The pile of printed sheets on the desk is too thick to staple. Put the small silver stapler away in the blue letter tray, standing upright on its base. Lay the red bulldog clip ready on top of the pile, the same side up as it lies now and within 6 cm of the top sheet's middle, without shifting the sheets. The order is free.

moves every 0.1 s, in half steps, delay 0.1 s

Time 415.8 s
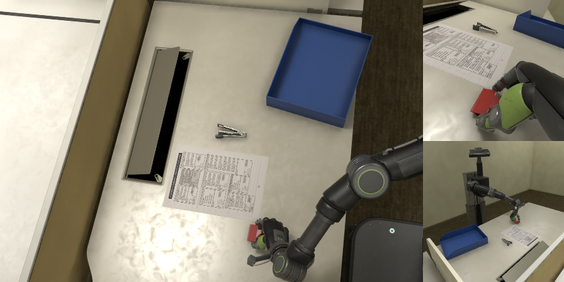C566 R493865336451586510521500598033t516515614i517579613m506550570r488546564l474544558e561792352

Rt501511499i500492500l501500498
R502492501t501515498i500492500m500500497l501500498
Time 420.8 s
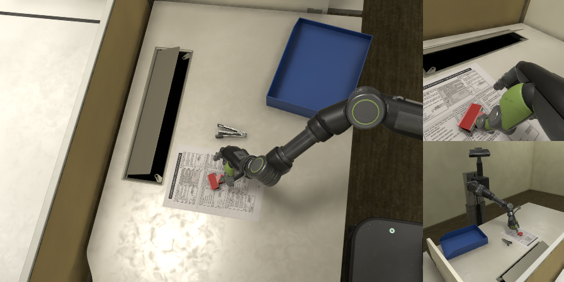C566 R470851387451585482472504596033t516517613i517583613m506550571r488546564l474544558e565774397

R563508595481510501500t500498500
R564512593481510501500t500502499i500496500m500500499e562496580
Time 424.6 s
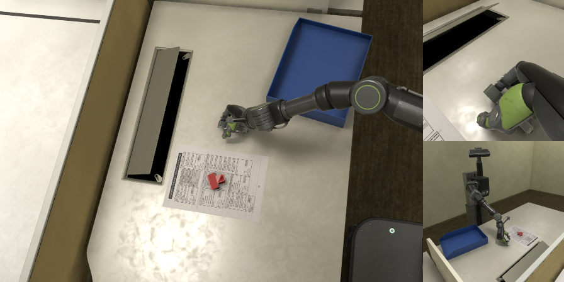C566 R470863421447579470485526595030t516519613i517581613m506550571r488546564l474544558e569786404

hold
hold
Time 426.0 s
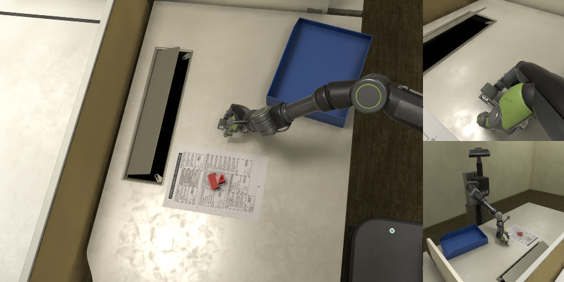C566 R473861421443580483500521598030t516519613i517581613m506550571r488546564l474544558e568783402

R516498496513534501500
R516504493513534501500
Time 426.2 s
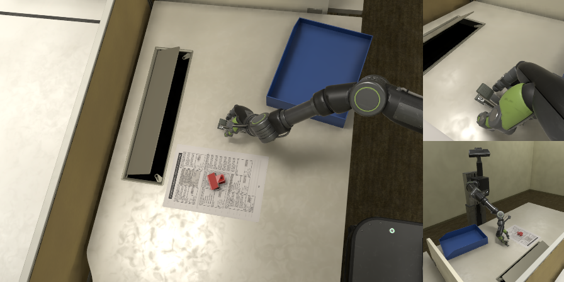C566 R474861422441581493511517598030t516519613i517581613m506550571r488546564l474544558e566783400

R515508495513534501500
R515508495511532502500
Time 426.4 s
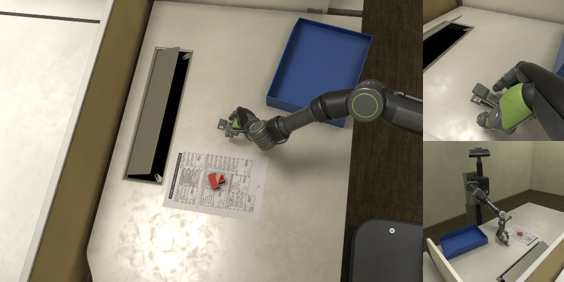C566 R475862421441580504523512597030t516519613i517581613m506550571r488546564l474544558e565784396

R514508496509526501500t500502500i500497500
R511506497506520501500t500504500i500495500
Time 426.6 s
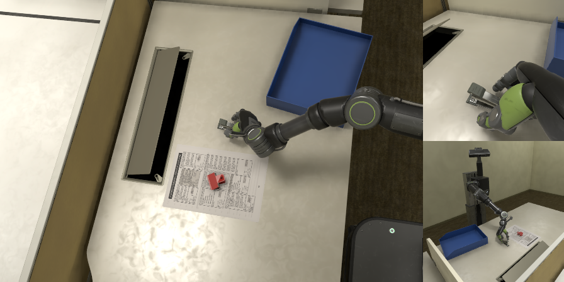C566 R477863421441580512532510594029t516520613i517580613m506550571r488546564l474544558e563787393

R509504496504514500500t500504500
R505500496503508499500t500504500
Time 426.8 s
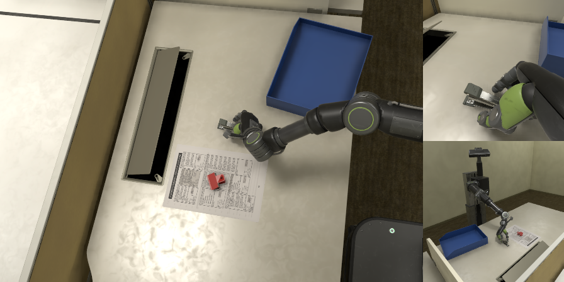C566 R478864421442580516537508593025t516522613i517577613m506550571r488546564l474544558e563788391

Rt500503500
Rt500503500
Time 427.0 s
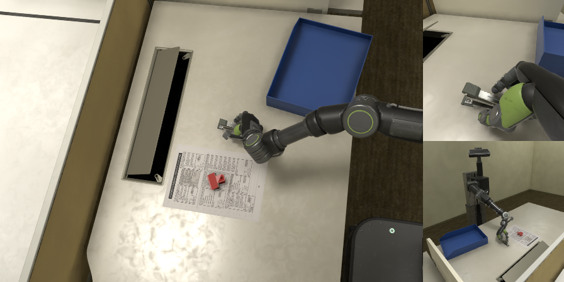C566 R478864421442580517538508592023t516524613i517576613m506550571r488546564l474544558e562789390

Rt500501500i500502500
Rt500505499i500497500m500500499r500500499l500500499
Rt500503500i500499500m500500499r501500500
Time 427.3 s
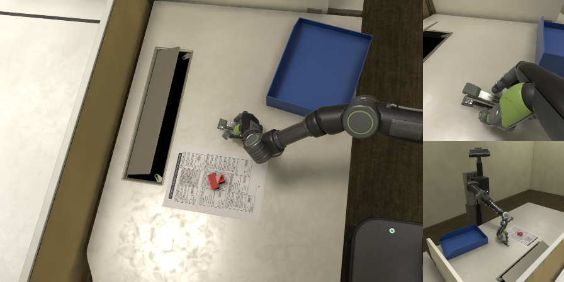C566 R478864421442580517538508592021t516526613i517577613m506550571r488546563l474544558e562789390

Rt500503500m499500500r500500501
Rt500502501i500499500m500500501r500500501
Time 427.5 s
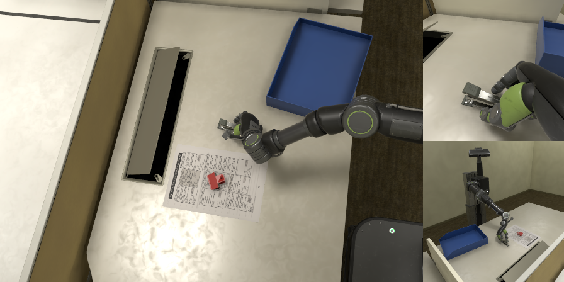C566 R478864421442580517538508592018t517528613i517575613m506550570r488546564l474544558e562789390

Rt500503500
R503498499t500503500
Rt500504500l500500501
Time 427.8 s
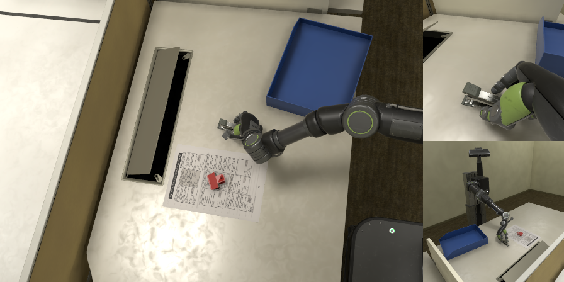C566 R478864421442580517538508592016t517530613i518575613m506550571r488546564l474544558e562789390

hold
Rt499504500i500498500
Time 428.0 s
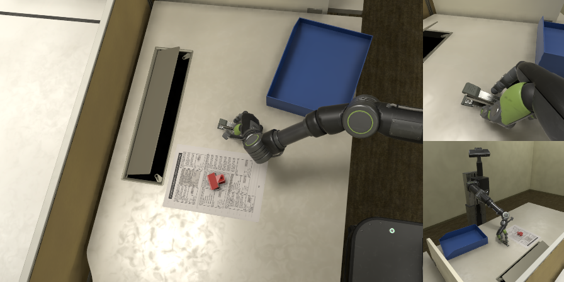C566 R478864421442580517538508592014t517532613i518574613m506550571r488546564l474544558e562789390

Rt499504500
Rt500504500
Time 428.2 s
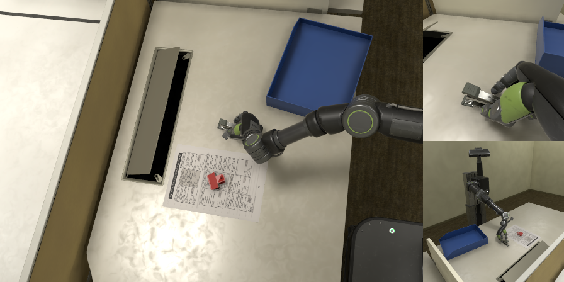C566 R478864421442580517538508592012t516534613i518574613m506550571r488546564l474544558e562789390

Rt500504500i500498500
Rt500504500
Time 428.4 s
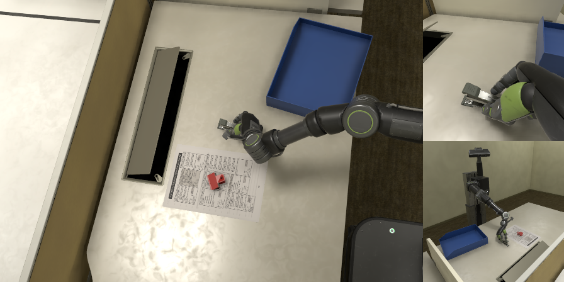C566 R478864421442580517538508592009t516536613i518573613m506550571r488546564l474544558e562789390

Rt500505500i500498500
Rt500505500i500497500
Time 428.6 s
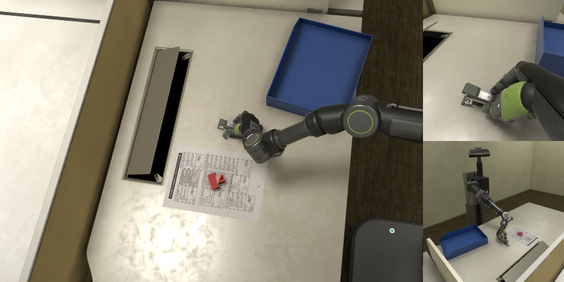C566 R478864421442580517538508592006t516538613i518572613m506550571r488546564l474544558e562789390

Rt500505500i500496500
Rt500504500i500495500
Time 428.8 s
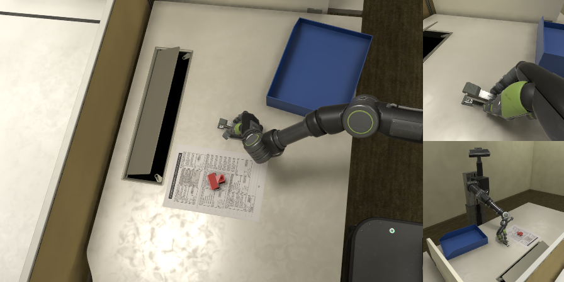C566 R478864421442580517538508592003t516541614i518570613m506550571r488546564l474544558e562789390

Ri500499500
Rt501509497i500495499m500500499r500500499l500500499
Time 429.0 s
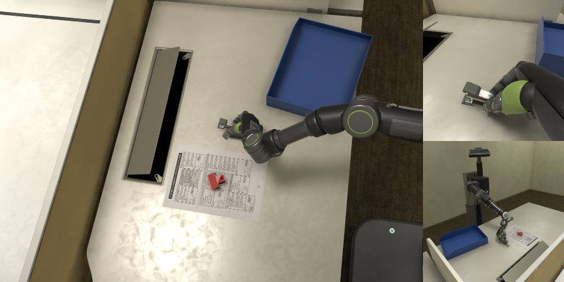C566 R478864421442580517538508592001t516542614i518569613m506550571r488546564l474544558e562789390

Rt502515495i501491498m500499497r500500497l501500498
Rt502516494i502486497
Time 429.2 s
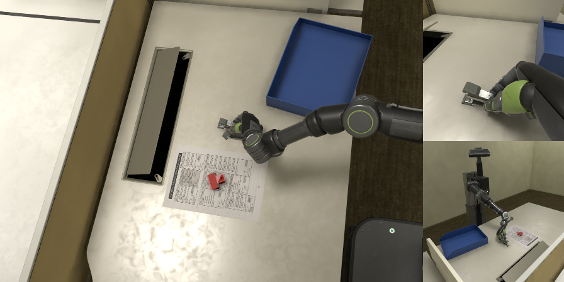C566 R478864421442580517538508592000t516543613i518569613m506550571r488546564l474544558e563789390

R501496498m500500497l501500498
R501486498t503514495m500500497r500500498l500500498
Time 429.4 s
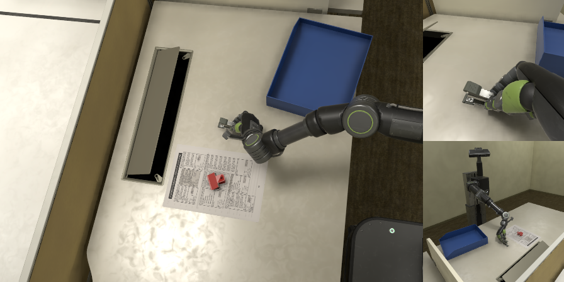C566 R478864421442580517538508592000t515545613i518569613m506549569r488546561l475544557e562789390

R501470498r500500498l500500498
R503450499m500500497r500500498l500500498
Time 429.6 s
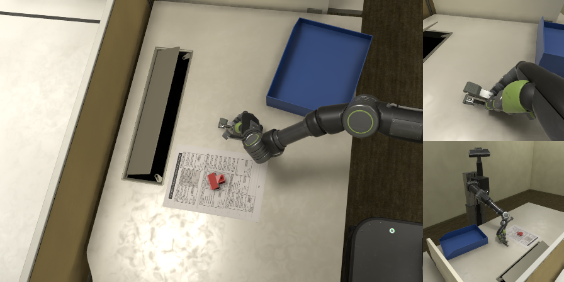C566 R478862421442580517538508592000t515544613i518569613m506550567r488546560l475544555e563787391

R506438501
R506436501m500500497r500500498l500500498
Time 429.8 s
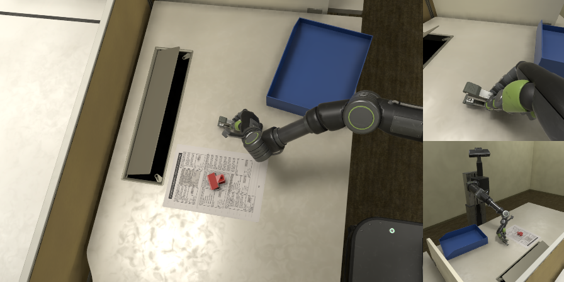C566 R478857421442580517538508592000t515544613i518568613m506550565r488546559l475544554e563782394

R508446502
R504466500
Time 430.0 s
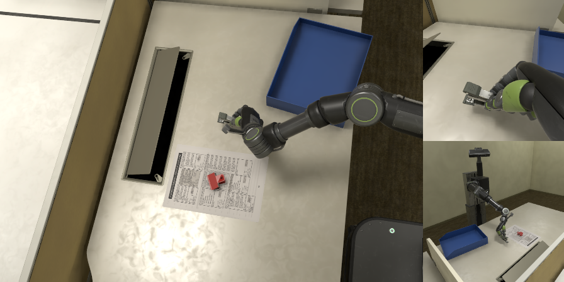C566 R478851422442580517538508592000t515544613i518568613m506550564r488546558l475544553e564778396

Rt504514495m500500498r500500498l500500499
hold
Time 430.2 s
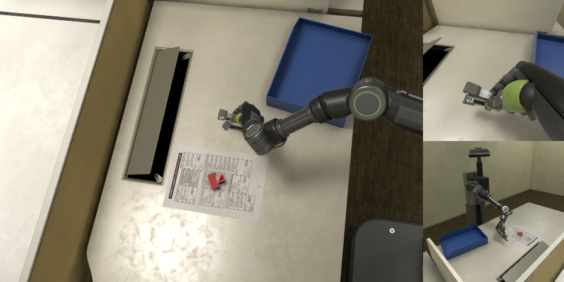C566 R479849422442580517538508592000t515544613i518568613m506550563r488546558l475544553e565777396

hold
hold
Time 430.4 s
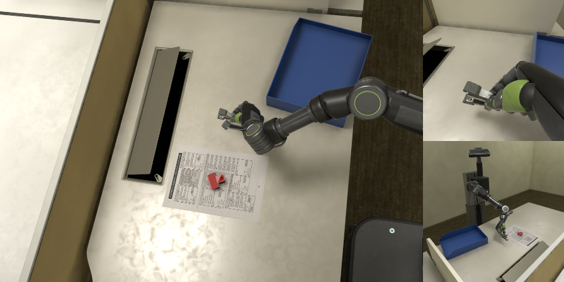C566 R479849422442580517538508592000t516544613i518569613m506550562r488546556l475544552e565777396

R520492509502502501500
R540486523502506501500
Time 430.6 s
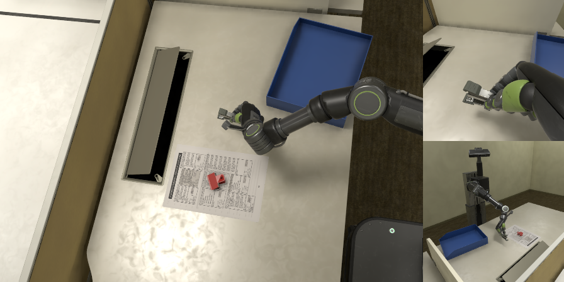C566 R479849422442580517538508592000t516544613i518569613m506550561r488546556l475544552e565776397

R567478540502508501500
R585470550501510498500
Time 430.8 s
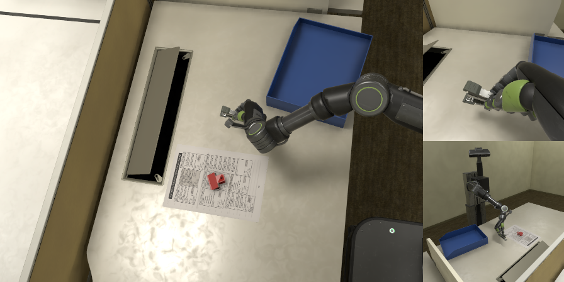C566 R483847425442579519540507591000t516544613i518569613m506550561r488546556l475544552e568772402

R596460554501510498500e567454572
R594454553501510498500
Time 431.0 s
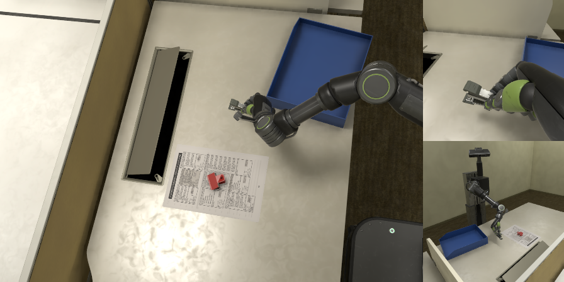C566 R492844431443579521543506590000t516544613i518569613m506550561r488546556l475544552e575767409

R593454555503510499500
R593458555503510499500
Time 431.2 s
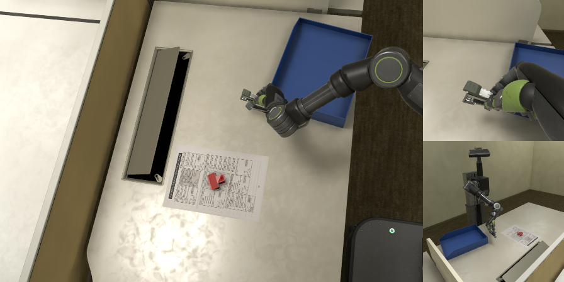C566 R501840436444579523546506589000t516544613i518569613m506550561r488546556l475544552e583763415

R595472556503512499500
R597488557502512497500
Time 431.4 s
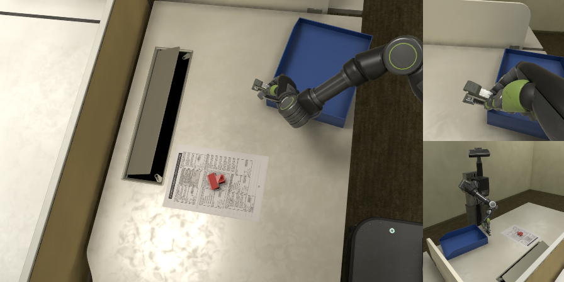C566 R511836441445579526549506587000t516544613i518569613m506550561r488546556l475544552e591761420

R597512557502512497500
R593530555503512499500
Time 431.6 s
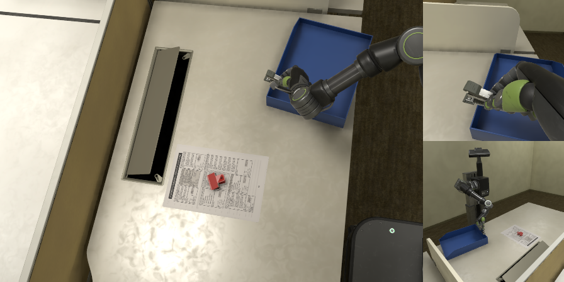C566 R520835447447580528552505585000t516544613i518569613m506550561r488546556l475544552e599762424

R585552550503510499500
R575568542503508499500
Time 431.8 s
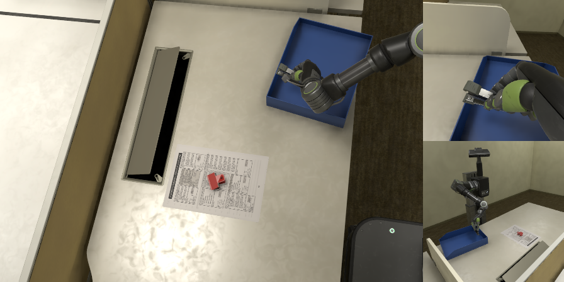C566 R529839453448579531555504583000t516544613i518569613m506550561r488546556l475544552e606765427

R553580529501506498500
R534586518
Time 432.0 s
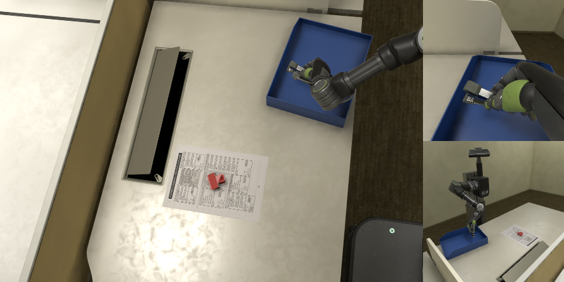C566 R536847457449579532557503582000t516544613i518569613m506550561r488546556l475544552e608768428

R516576509
R508560502
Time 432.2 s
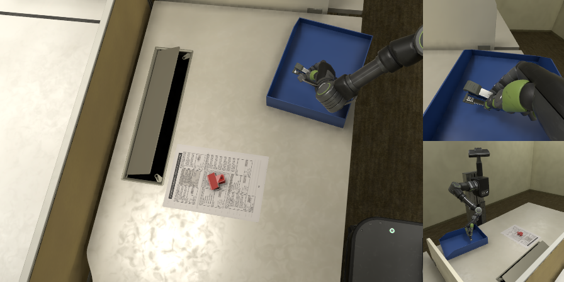C566 R539855459449580533558503581000t516544613i518569613m506550561r488546556l475544552e604770428

R504538500
R503522499t501511496i501490498m500501500r500501499l500501500
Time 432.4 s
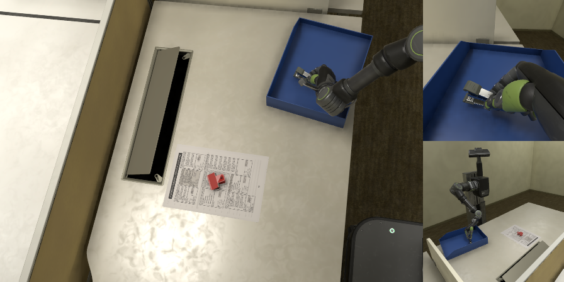C566 R539861459449580533558503581000t516544613i518569613m506550561r488546556l475544552e601772427

R503508499t500504499i500497500m500501500l500501500
Rt500499500i500501500m500499500r500499500l500499500
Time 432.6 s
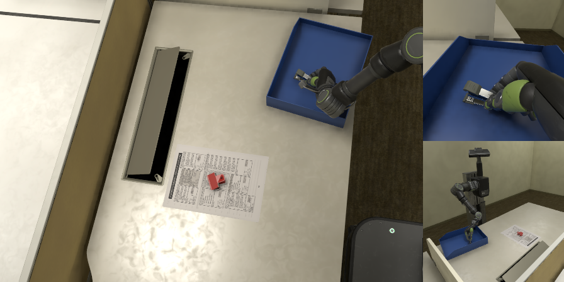C566 R540863459449580533558503581000t516544613i518569613m506550561r488547556l474544552e601772427

Ri500501500m500499500r500499501l500499500
Rt500498500i500501500
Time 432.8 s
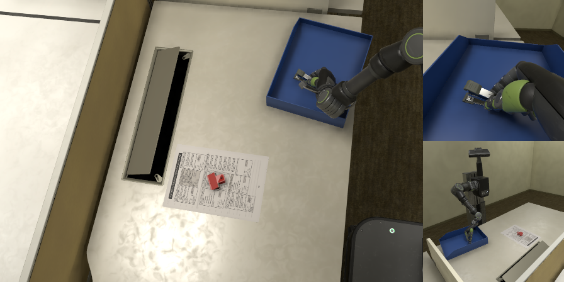C566 R540863459449580533558503581001t516543613i518570613m507550561r488546556l474544552e601772427

Rt500498500i499503500
Rt500493500i499507500m500500502r500500501l500500501
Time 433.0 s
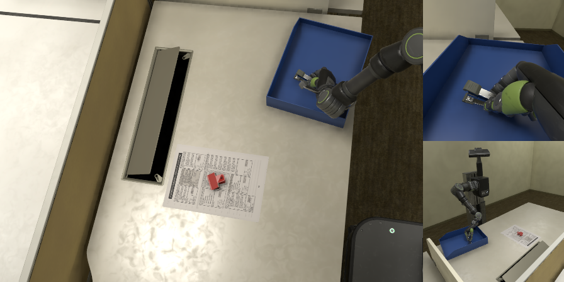C566 R540863459449580533558503581002t516542614i518569613m507549561r488546557l474544552e601772427

Rt500481499i498514499m500500503r500500503l500499502
Rt500484500i498512500m500500503l500500503
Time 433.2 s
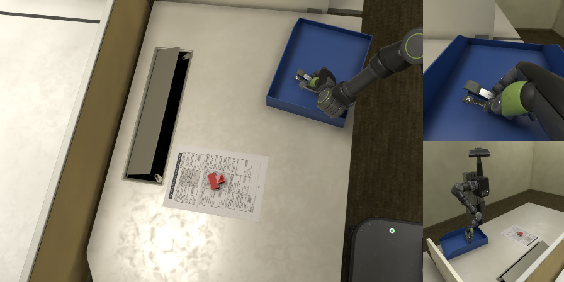C566 R540863459449580533558503581006t516538614i518572613m507549562r488546557l474544552e601772427

Rt500490500i499507500m500500506r500499503l500500503
Ri500501500r500500504l500501503
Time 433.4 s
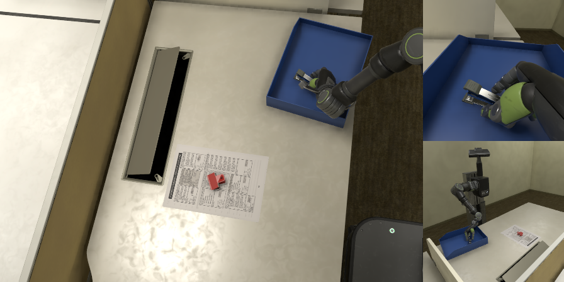C566 R540863459449580533558503581022t516527613i517580613m507549564r488546559l474543554e601772427

Ri500497500l500501503
Ri500496500m500500502r500501503
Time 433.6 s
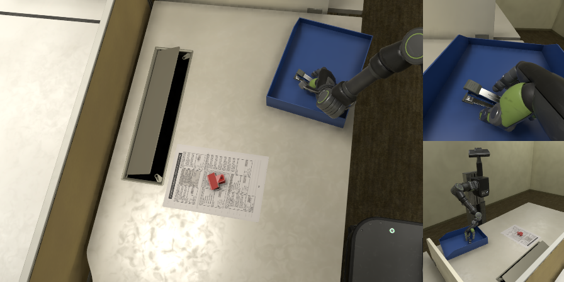C566 R540863459449580533558503581023t516525614i517580613m507549568r488545562l474544556e601772427

Ri500496500
Rm500501502l500500501
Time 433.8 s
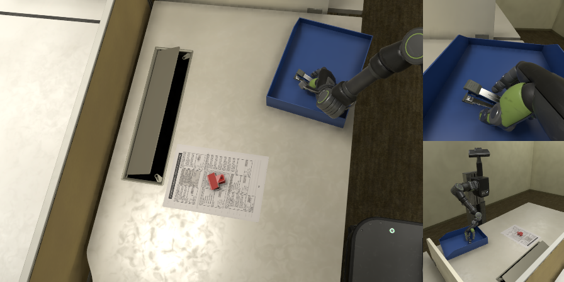C566 R540863459449580533558503581021t516525614i517576613m507549570r488546564l474544558e601772427

hold
Ri500499500
hold
R503494499
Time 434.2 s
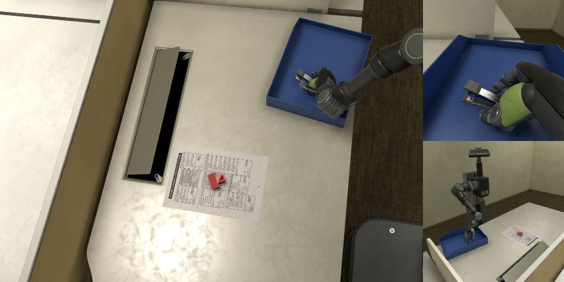C566 R540863459449580533558503581022t516525614i517575613m507550571r488546564l474544558e601772427

R503484502
R506466501
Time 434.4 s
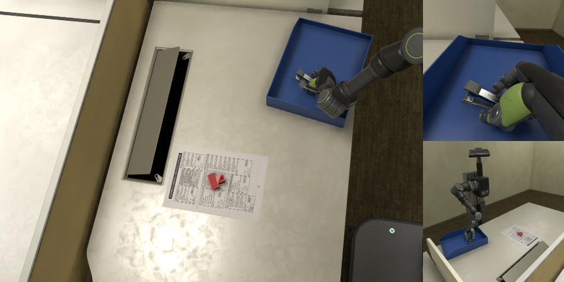C566 R540862459449580533558503581021t516525614i517575613m507550571r488546564l474544558e602772427

R509446501
R512428495e568496514
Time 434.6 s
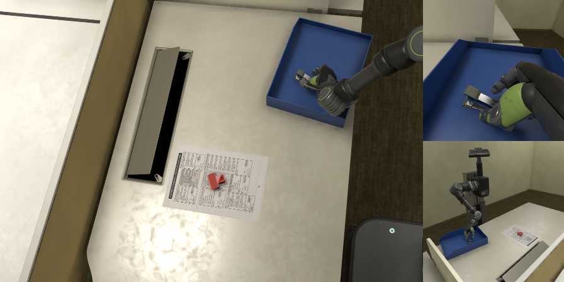C566 R541857459449580533558503581021t516525614i517575613m507550571r488546564l474544558e606771428

R519418491e586518516
R521422487e601572513
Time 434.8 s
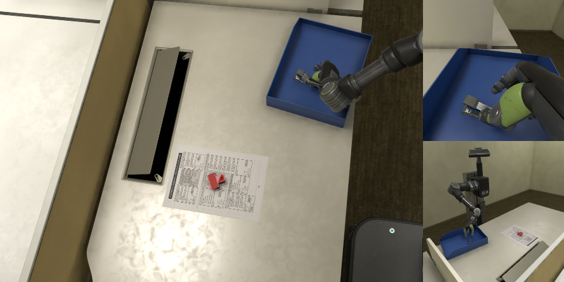C566 R542849459449580533558503581021t516525614i517575613m507550571r488546564l474544558e615771430

R516436481e600626503
R515448483e578628490
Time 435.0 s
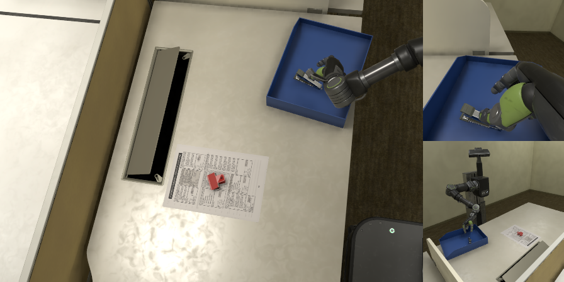C566 R544842457449580532558504582021t516525614i517575613m507550571r488546564l474544558e625783431

R518456490
R517464494
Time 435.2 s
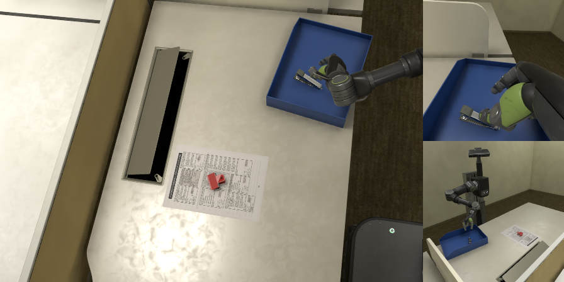C566 R545838456449580532558504582021t516525614i517575613m507550571r488546564l474544558e630792429

R509478496
hold
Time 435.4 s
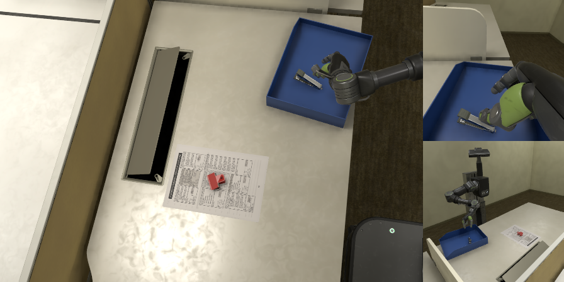C566 R547836456449580533558503582021t516525614i517575613m507550571r488546564l474544558e631794428

R500498500
hold
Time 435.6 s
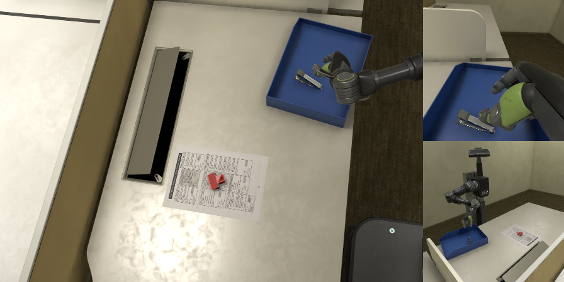C566 R547835456449580533558503581021t516525614i517575613m507550571r488546564l474544558e631794428

hold
hold
